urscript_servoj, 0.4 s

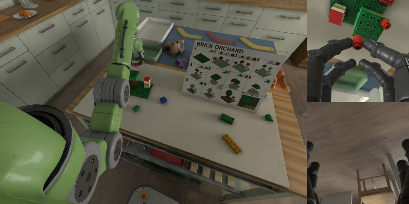R joints 75 -18 47 86 126 131 71, 158 -591 815, -6 -20 -98, 96 -27 0, 126, tips 18 -74 147, 18 74 147, -18 74 147, -18 -74 147. L joints 17 33 64 24 52 -139 -28, 646 368 1055, 20 8 -98, -43 91 -1, 13, tips 18 14 146, 18 -15 147, -18 -10 146, -18 10 146. Torso joints 673. Base. Head 24 52. Camera 103 24 1512, 56 25 -79, 40 -92 0
servoj([1.3137, -0.3193, 0.8180, 1.5048, 2.1967, 2.2923, 1.2325]) # right
rq_move(0) # right
set_thumb([0.018, -0.074, 0.147]) # right
set_index([0.018, 0.074, 0.147]) # right
set_middle([-0.018, 0.074, 0.147]) # right
set_ring([-0.018, -0.074, 0.147]) # right
servoj([0.2928, 0.5816, 1.1110, 0.4222, 0.9153, -2.4331, -0.4967]) # left
rq_move(230) # left
set_thumb([0.018, 0.014, 0.146]) # left
set_index([0.018, -0.015, 0.147]) # left
set_middle([-0.018, -0.010, 0.146]) # left
set_ring([-0.018, 0.010, 0.146]) # left
set_torso([0.673])
set_base([0.000, 0.000, 0.0000])
set_head([0.4108, 0.9087])

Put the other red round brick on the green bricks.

servoj([1.3159, -0.3279, 0.8221, 1.5139, 2.1970, 2.2943, 1.2293]) # right
servoj([0.2981, 0.5792, 1.1132, 0.4229, 0.9192, -2.4341, -0.4995]) # left
rq_move(255) # left
set_thumb([0.018, 0.011, 0.146]) # left
set_index([0.018, -0.012, 0.146]) # left
set_ring([-0.018, 0.009, 0.146]) # left
set_base([0.008, -0.028, 0.0372])
set_head([0.4129, 0.9086])
